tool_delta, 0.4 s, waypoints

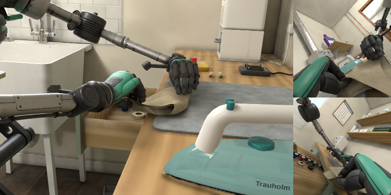R -35 266 808, 36 68 63, 34 -73 59, 0, tips 13 35 125, 17 50 125, 4 50 126, -13 48 122, -27 48 110. L 101 256 865, 3 59 -81, -1 81 59, 0, tips 14 -35 125, 19 -48 125, 4 -49 127, -12 -47 122, -28 -49 109. Camera 471, 1 31 95, 100 -3 0

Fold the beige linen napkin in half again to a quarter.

R500500500t504525490i502486494m501492496r500499500l500500500 L500501497t503475490i501510496m501509495r500499500l500500500
